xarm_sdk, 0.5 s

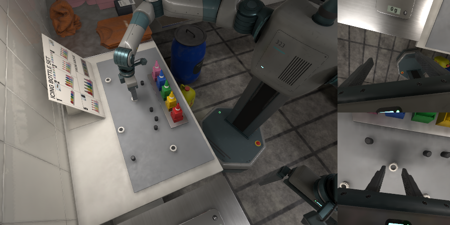R 562 -478 66, 0 0 -100, 36 93 0, 50. L 551 262 297, 0 0 -100, 0 -100 0, 128. Base. Camera 826 55 876, -35 -35 -87, -73 69 2
right.set_servo_cartesian([562.3, -478.1, 65.6, 180.0, 0.0, 158.8])
right.set_gripper_position(330)
left.set_servo_cartesian([550.5, 261.8, 296.9, -180.0, 0.1, 0.0])
left.set_gripper_position(850)
base.move(0.0, 0.0, 0.0)

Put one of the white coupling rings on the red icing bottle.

right.set_servo_cartesian([562.1, -479.4, 26.6, 179.9, 0.1, 158.8])
left.set_servo_cartesian([550.2, 261.6, 297.0, -180.0, 0.1, 0.0])
base.move(0.1, -0.1, 0.0)
